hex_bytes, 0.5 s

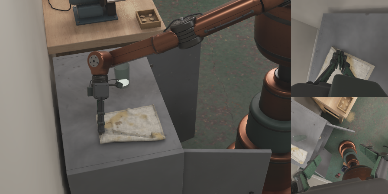R 165 852 1801, 0 100 0, 53 0 85, 138. L -209 1246 1219, -1 83 -56, -22 55 81, 2. Camera 2177, -2 67 75, 100 3 0

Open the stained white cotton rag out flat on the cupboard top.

80080080080080080000181C8297EC82D8097FAFA8
